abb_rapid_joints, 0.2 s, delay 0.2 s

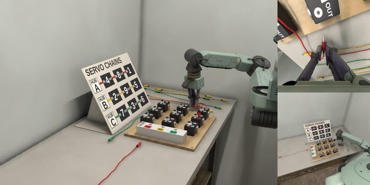R joints 82 108 -69 121 -69 107 -26, 566 -152 44, -7 -18 -98, 93 -37 1, 10. Torso joints 531. Base. Camera 175 1448 604, 38 -87 -30, -91 -41 3
MoveAbsJ [82.3,108.4,-69.4,121.0,-68.7,107.0,-25.5], vmax, fine, tool0;
g_MoveTo 10.0;
Set_torso [531.0];
Set_base [0.0,0.0,0.0];

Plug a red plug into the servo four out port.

MoveAbsJ [84.3,110.6,-69.5,125.2,-69.2,104.3,-34.7], vmax, fine, tool0;
g_MoveTo 7.7;
Set_base [-0.1,-0.1,0.0];
